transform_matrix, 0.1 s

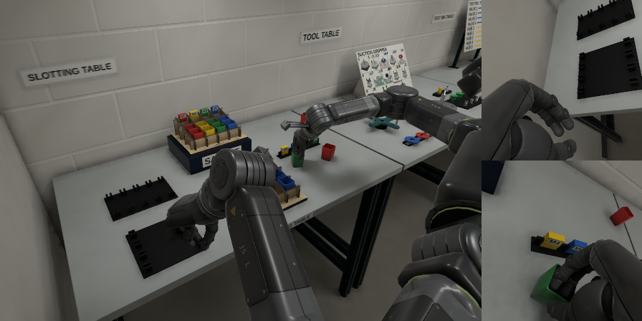R 560 -186 55, 0 0 -100, 75 -66 0, 10, tips 15 34 125, 24 59 126, 7 59 125, -10 40 66, -21 40 59. L 411 427 202, 0 0 -100, -98 -21 0, 10, tips 15 -34 125, 24 -59 125, 6 -59 126, -10 -40 66, -21 -39 60. Base. Camera 79 675 634, 57 -63 -53, -75 -66 -1
right matrix: 0.664 0.748 0.002 0.560 0.748 -0.664 -0.005 -0.186 -0.003 0.004 -1.000 0.055; gripper: 0.010; thumb: 0.015 0.034 0.125; index: 0.024 0.059 0.126; middle: 0.007 0.059 0.125; ring: -0.010 0.040 0.066; little: -0.021 0.040 0.059
left matrix: 0.209 -0.978 -0.001 0.411 -0.978 -0.209 -0.002 0.427 0.001 0.001 -1.000 0.202; gripper: 0.010; thumb: 0.015 -0.034 0.125; index: 0.024 -0.059 0.125; middle: 0.006 -0.059 0.126; ring: -0.010 -0.040 0.066; little: -0.021 -0.039 0.060
base: 0.000 0.000 0.000

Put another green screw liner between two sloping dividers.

right matrix: 0.664 0.748 0.002 0.560 0.748 -0.664 -0.005 -0.185 -0.002 0.004 -1.000 0.055; gripper: 0.003; thumb: 0.015 0.040 0.125; index: 0.024 0.053 0.126; middle: 0.007 0.054 0.125; ring: -0.010 0.040 0.065
left matrix: 0.210 -0.978 0.000 0.411 -0.978 -0.210 -0.001 0.427 0.001 0.000 -1.000 0.202; gripper: 0.009; thumb: 0.015 -0.035 0.124; middle: 0.006 -0.059 0.125; ring: -0.010 -0.040 0.065; little: -0.022 -0.039 0.059
